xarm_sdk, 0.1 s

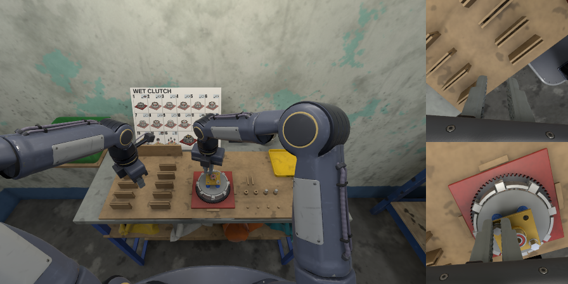R 491 11 113, 0 0 -100, -26 -96 0, 9. L 412 246 164, 0 0 -100, -71 -70 0, 24. Base. Camera 53 0 723, 70 -1 -72, -1 -100 0
right.set_servo_cartesian([490.7, 10.9, 112.6, -179.9, 0.2, -15.3])
right.set_gripper_position(70)
left.set_servo_cartesian([412.5, 246.2, 163.5, 180.0, 0.0, -45.5])
left.set_gripper_position(184)
base.move(0.0, 0.0, 0.0)

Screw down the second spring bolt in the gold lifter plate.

right.set_servo_cartesian([491.8, 12.3, 112.8, -179.8, -0.3, 1.7])
right.set_gripper_position(186)
left.set_servo_cartesian([412.8, 245.8, 163.6, 180.0, 0.1, -45.5])
base.move(0.1, 0.1, 0.0)
